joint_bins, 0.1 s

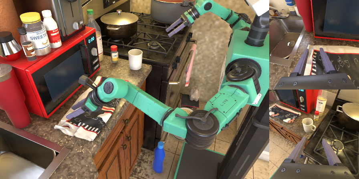R joints 142 97 -114 124 -83 66 5, 440 -214 188, 69 34 -64, 44 -90 0, 59. L joints 60 70 -59 94 46 -52 -134, 638 438 78, 76 18 -62, 24 -97 0, 40. Torso joints 709. Camera 202 842 622, 31 -72 -62, -92 -39 0

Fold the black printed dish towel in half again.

128 128 128 128 128 128 128 188 128 128 128 128 128 128 128 127 128
